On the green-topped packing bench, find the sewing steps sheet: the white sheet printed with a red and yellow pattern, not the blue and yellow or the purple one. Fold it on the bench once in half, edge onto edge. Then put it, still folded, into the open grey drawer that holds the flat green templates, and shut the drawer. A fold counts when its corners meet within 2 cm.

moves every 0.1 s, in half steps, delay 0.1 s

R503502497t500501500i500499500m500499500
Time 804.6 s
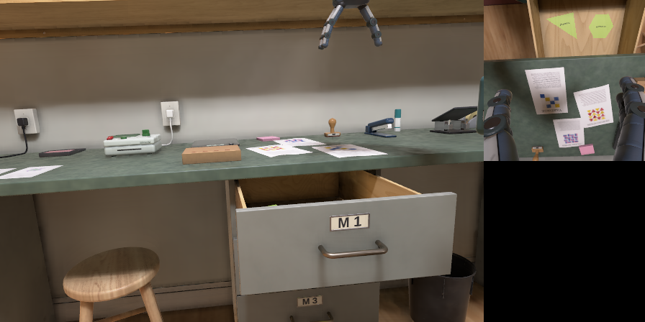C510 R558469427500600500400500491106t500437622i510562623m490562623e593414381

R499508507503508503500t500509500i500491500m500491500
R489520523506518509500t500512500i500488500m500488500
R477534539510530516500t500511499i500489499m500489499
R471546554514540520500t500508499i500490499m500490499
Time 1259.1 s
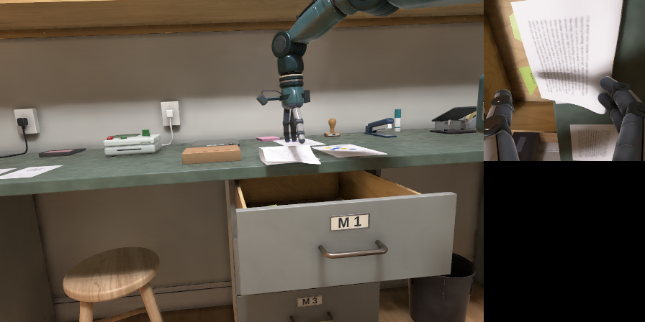C510 R528523443503600494491506599098t500436622i510549624m490549624e563451404

Rt500501500i500508499m500507499
Ri500505499
Rt500501500
hold
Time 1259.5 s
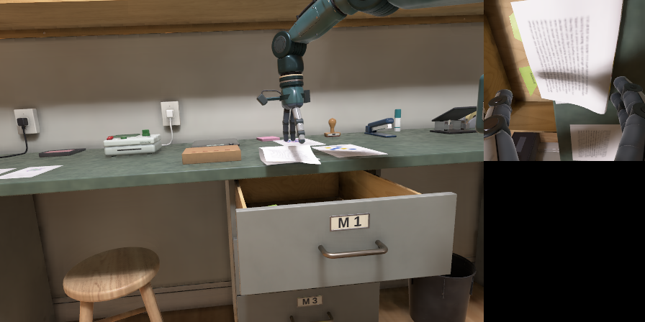C510 R528523443503600494491506599106t500438622i510558623m490558623e563451404

R503502497501500501500
R501506499507500501500
R500510500514498503500
R499516499521496504500
R500520500527494504500
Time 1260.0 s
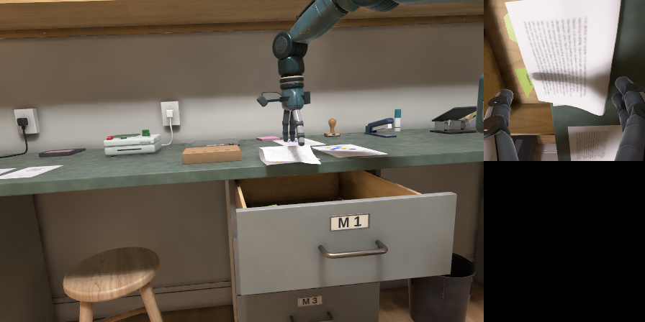C510 R528524443502600499491501600106t500438622i510558623m490558623e563448402

R500520500528494506500
R500522500525494506500
R499526499516496504500
R499528499
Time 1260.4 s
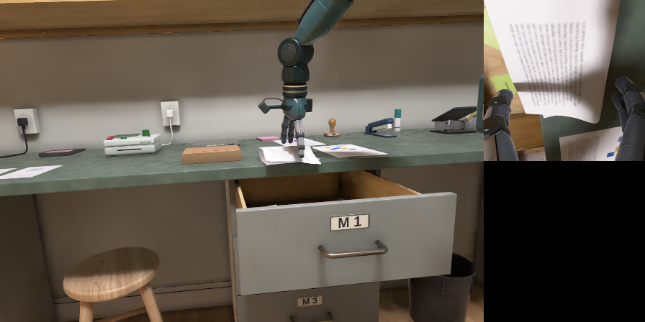C510 R528529444498598519487481597106t500438622i510559623m490558623e562442398

R503524500
R503518500
R503514500
R501508499
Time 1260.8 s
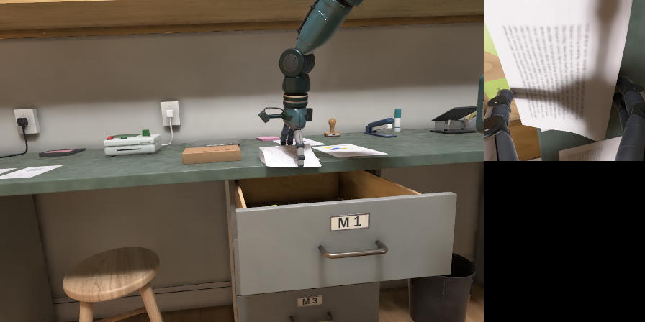C510 R527534444497598521486479597106t500438622i510558623m490558623e561445399

hold
R503502497
hold
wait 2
R503498497503500500500
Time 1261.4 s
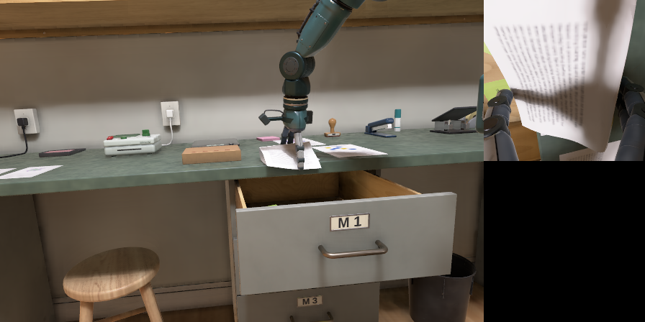C510 R527535444497598521486479597106t500438622i510559623m490558623e561446399

R501494496507500501500
R501494496507500501500
R503496497504500501500
R501500499503500500500
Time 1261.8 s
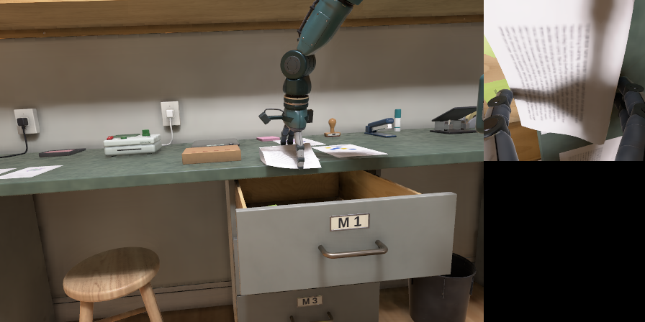C510 R527534444496597525486475596106t500438622i510558623m490558623e561444398

R501500499
hold
hold
Ri500493500m500494500
Ri500489501m500489501
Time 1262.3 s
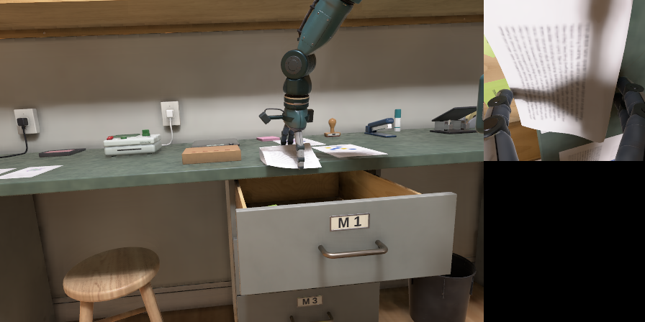C510 R527534444497597526486474596106t500438622i510558623m490558623e561443397

Ri500489501m500489501
Ri500489500m500489500
Ri500490499m500491499
Rm500493499
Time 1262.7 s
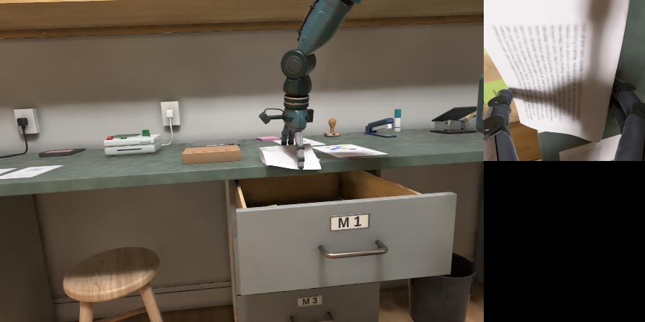C510 R527534444497597526486474596094t500438622i510547624m490546624e561443397

hold
Ri500498500
hold
hold
Ri500511500m500511500
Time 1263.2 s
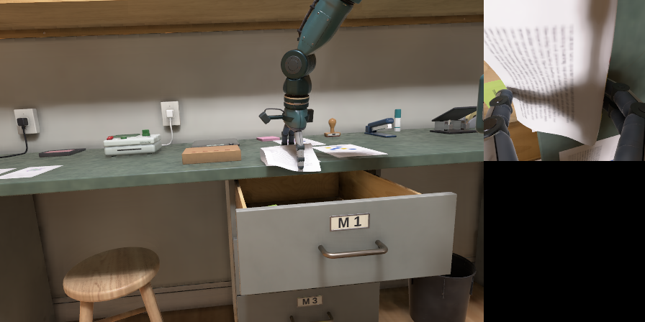C510 R527534444497597526486474596088t500437622i510539623m490540623e561443397

hold
Ri500511500m500511500
Ri500509500m500509500
hold
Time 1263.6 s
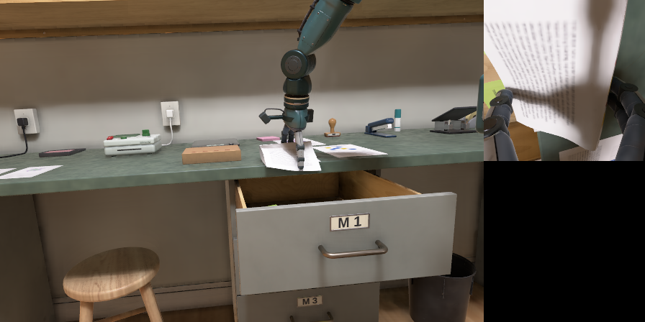C510 R527534444497597526486474596100t500438622i510552623m490552623e561443397

hold
hold
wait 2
R503500497494500500500
R504500493490500499500
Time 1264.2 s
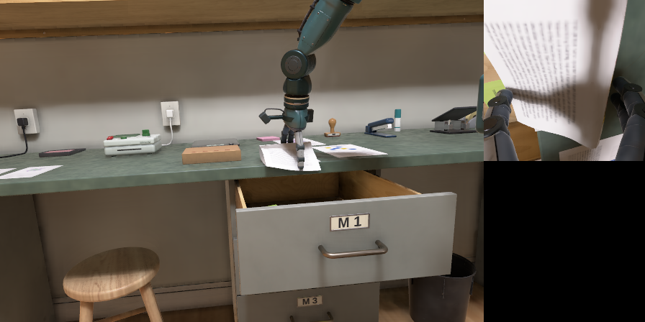C510 R527534444497597525486475596104t500438622i510556623m490556623e561443397

R504500487484500499500
R503498486480502497500
R503498489483500497500
R503500492487500499500
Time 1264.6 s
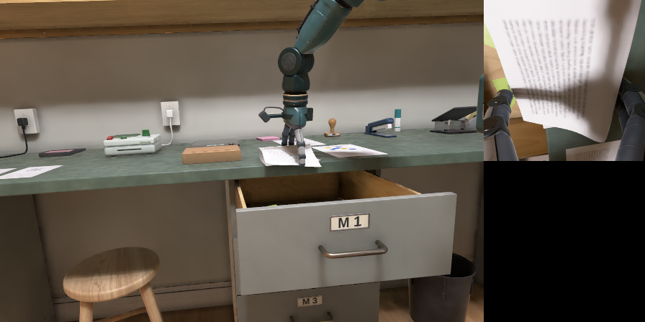C510 R528533441499599513487487598104t500438622i510556623m490556623e562445399

hold
R503500497
hold
hold
R501502499499500501500
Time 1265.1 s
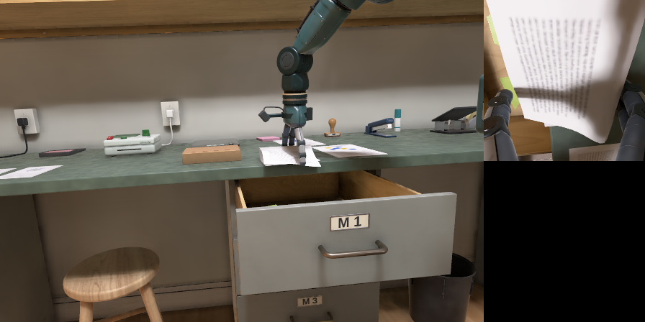C510 R528533440499600509487491599104t500438622i510556623m490556623e562446400

R501506499497500500500
R501508499
R501506499497500500500
R503504497
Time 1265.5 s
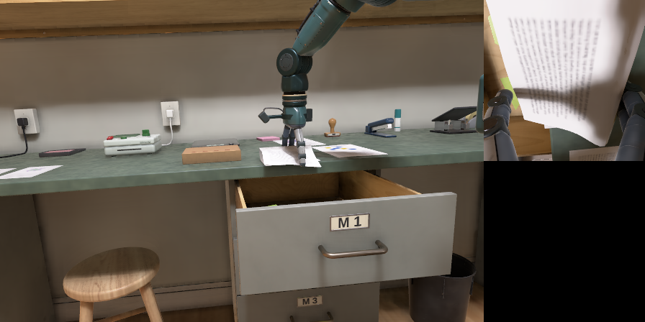C510 R528534441499600507487493599104t500438622i510556623m490556623e562448401

R504504499
hold
R501500499
hold
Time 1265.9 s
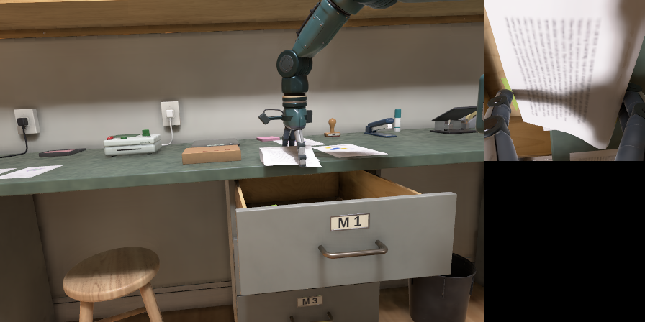C510 R528535441499600506487494599104t500438622i510556623m490556623e562448401

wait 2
Rt500505500
hold
Rt500505500
Rt500506500
Rt500506500
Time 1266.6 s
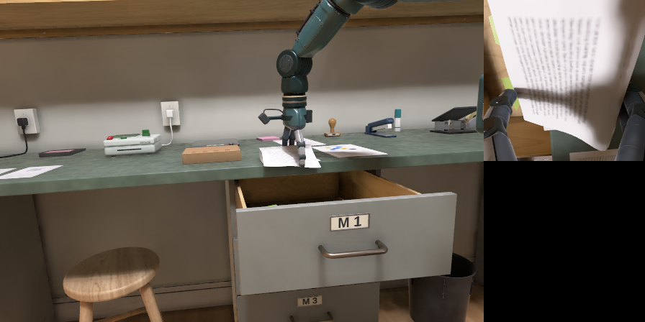C510 R528535441499600506487494599099t500443622i510556623m490556623e562448401

hold
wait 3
Rt500494501
hold
Rt500494501
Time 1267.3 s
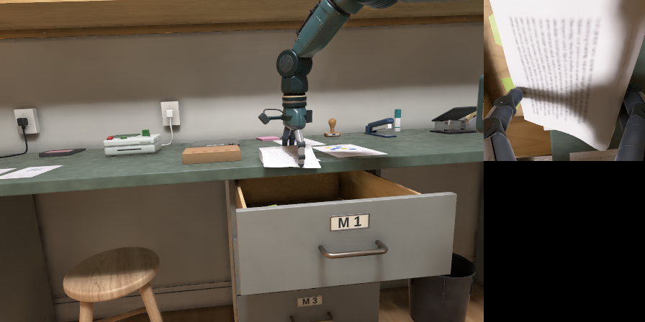C510 R528535441499600506487494599094t500447623i510556623m490556623e562448401

Rt500493499
Rt500492498
hold
hold
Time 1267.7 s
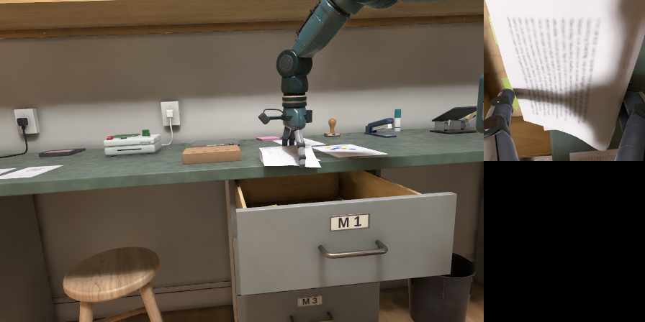C510 R528535441499600506487494599104t500438623i510556623m490556623e562448401

hold
hold
hold
R501504499503500500500
R503506497507500501500
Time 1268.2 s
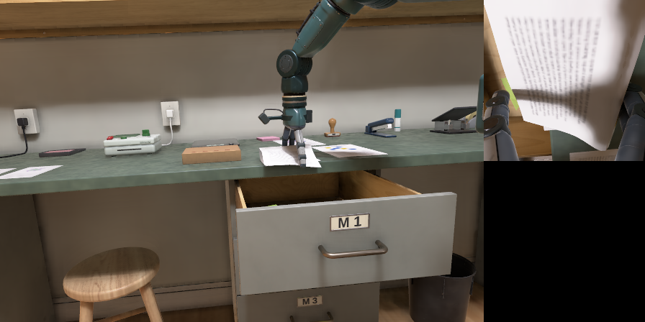C510 R528535441499600507487493599106t500434621i510556623m490556623e562448401

R503504497507500501500
R503502497507500501500
hold
hold
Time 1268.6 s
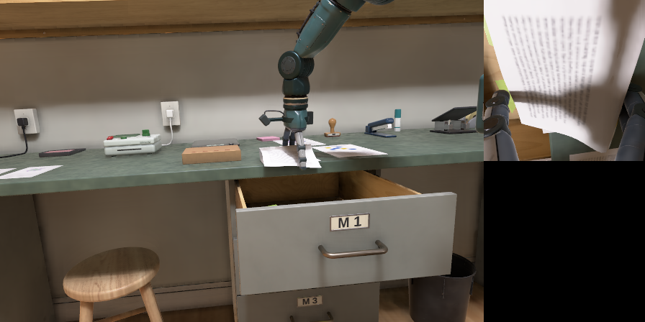C510 R528536440498599512487488598106t500434621i510556623m490556623e561447400

hold
R501500499
hold
R501502499503500500500
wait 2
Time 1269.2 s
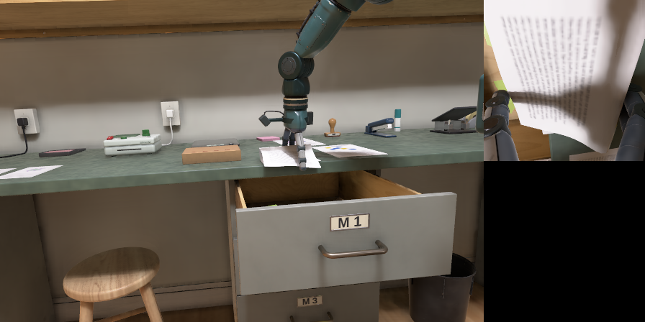C510 R528536441498599513487487598106t500434621i510556623m490556623e561447400

Rt500505501
Rt500506500
Rt500506500
Rt500507500
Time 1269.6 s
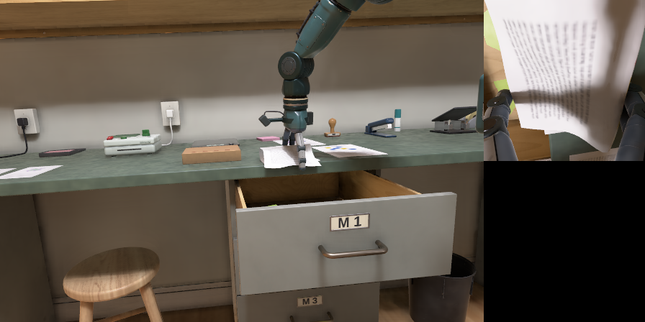C510 R528536441498599513487487598102t500439622i510556623m490556623e561447400

Rt500506501
hold
Rt500502500
hold
hold
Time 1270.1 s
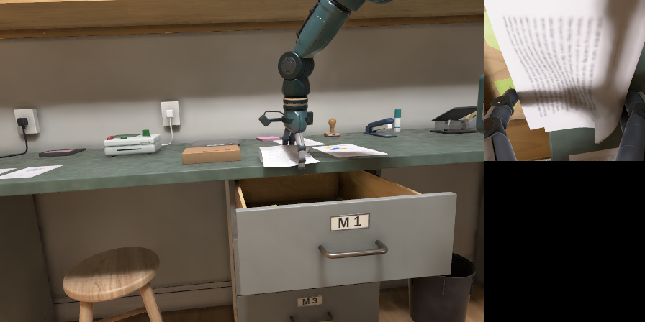C510 R528536441498599513487487598096t500446622i510556623m490556623e561447400

Rt500494501i500504500m500505500
hold
Rt500494500i500504500
Rt500494498i500502500
hold
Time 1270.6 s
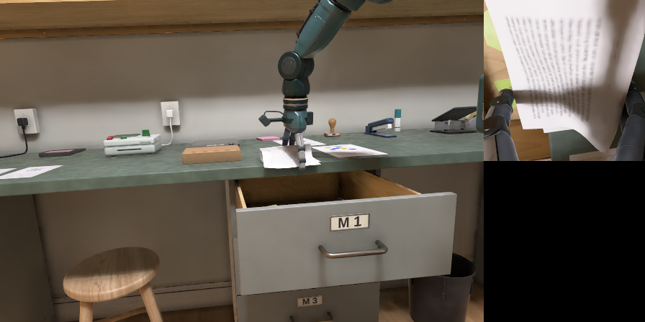C510 R528536441498599513487487598106t500439623i510561623m490561623e561447400

hold
hold
Rt500499500
hold
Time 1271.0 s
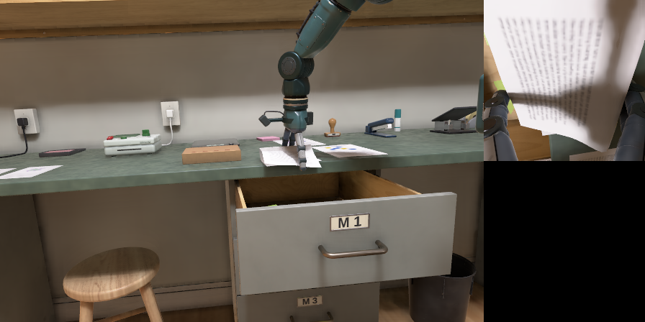C510 R528536441498599513487487598106t500435621i510561623m490561623e561447400

hold
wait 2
R493500499
R483498500
R472498500497502500500
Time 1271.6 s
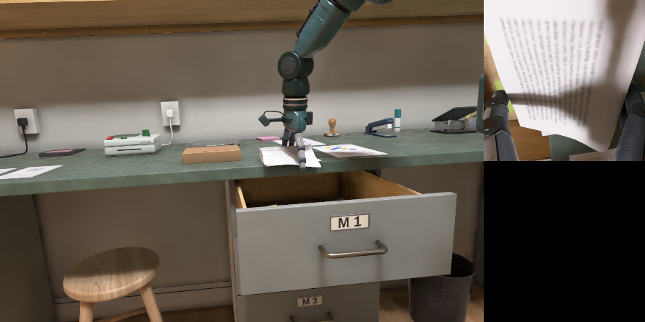C510 R526536441498599513487487598106t500434621i510561623m490561623e560448399

R465498498494502500500
R462500498494502500500
R504500499500500500500
hold
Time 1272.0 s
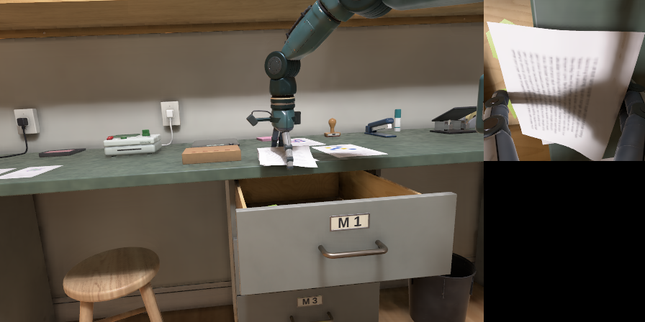C510 R519536441499600509488491599106t500434621i510561623m490561623e557454399

hold
hold
hold
hold
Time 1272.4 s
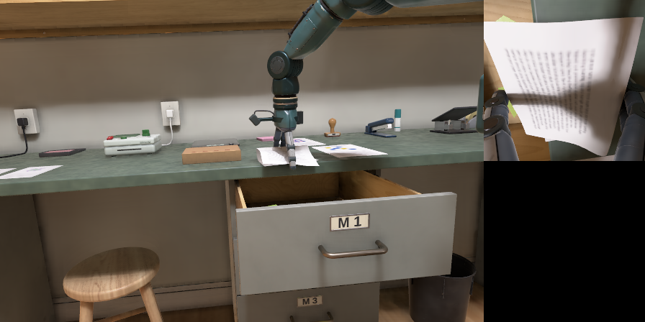C510 R522535441499599511488489599106t500434621i510561623m490561623e558452399

Rt500499500
Rt500495497
hold
hold
hold
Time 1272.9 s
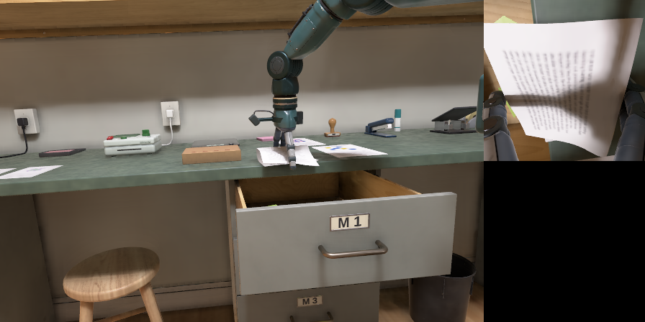C510 R522535441499599511488489599106t500431619i510561623m490561623e558452399

hold
hold
hold
hold
R494500497
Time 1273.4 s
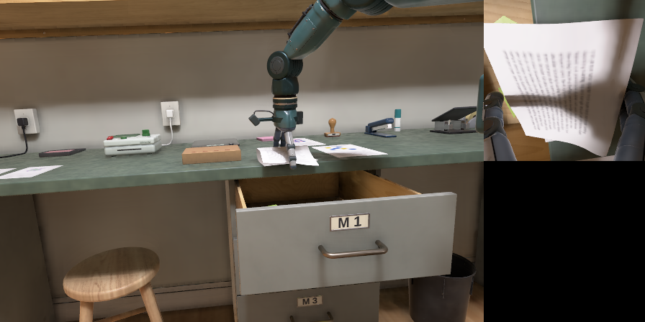C510 R522535441499599511488489599106t500430618i510561623m490561623e558452399

R484500496499502501500
R476500496497502500500
R472502497497502500500
R476502498
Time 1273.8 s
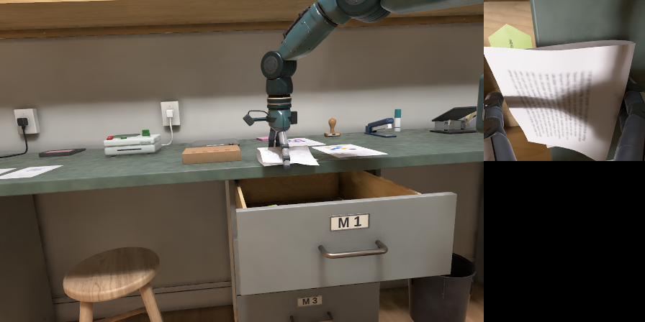C510 R517535441499600509489491599106t500429618i510561623m490561623e557455399

R484500499499502499500
R494500497
hold
hold
